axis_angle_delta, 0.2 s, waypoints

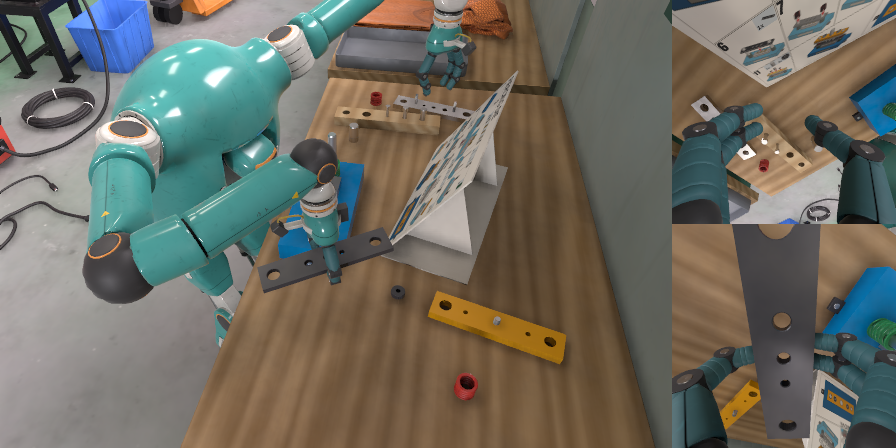R 460 -146 115, 4 5 -100, -79 62 0, 48, tips 0 -33 131, 12 32 131, -12 32 131. L 408 380 214, 0 0 -100, -36 -93 0, 45, tips 0 31 145, 12 -30 146, -12 -31 146. Base. Camera 801 -593 784, -41 57 -71, 82 57 -1

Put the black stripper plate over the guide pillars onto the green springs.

right position: -2.7 1.3 3.1; rotation: -0.04 0.06 1.00 6.9; gripper: 3.3; thumb: 0.0 2.2 -1.0; index: 0.0 -1.7 -0.6; middle: 0.0 -1.8 -0.7
left position: -0.1 0.0 0.0; gripper: 4.5; thumb: 0.0 0.0 0.0; index: 0.0 0.0 0.0
base: 0.0 0.0 0.0
